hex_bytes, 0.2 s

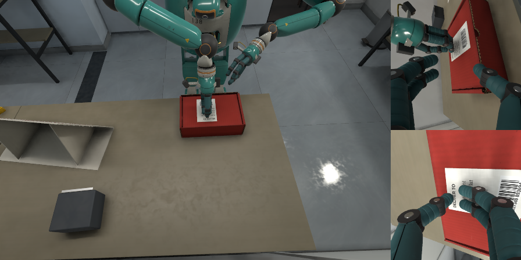R 22 590 431, 1 93 -38, -3 38 93, 7, tips 0 -12 145, 12 12 147, -12 12 147. L 122 552 569, -65 36 -67, 12 92 37, 50, tips 0 34 146, 12 -33 146, -12 -33 147. Base. Camera 1491, -3 86 51, 100 4 0

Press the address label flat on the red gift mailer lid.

8018A37F2800800800F3D8008008008007EC7F18007E97F48008008008008008009B7800800800800800800800800800800800800
